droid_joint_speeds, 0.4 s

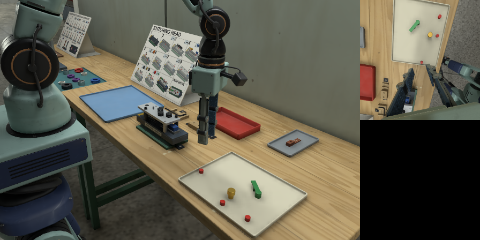R joints 9 22 -21 122 12 39 27, 387 -177 133, 0 0 -100, -90 -43 0, 40. Torso joints 430. Base. Camera -107 -693 522, 55 71 -45, 79 -61 1

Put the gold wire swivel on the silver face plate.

[0.52, 0.28, 0.01, -0.25, 0.16, -0.02, -0.51, 0.71, 0.000, 0.000, 0.000, 0.000]
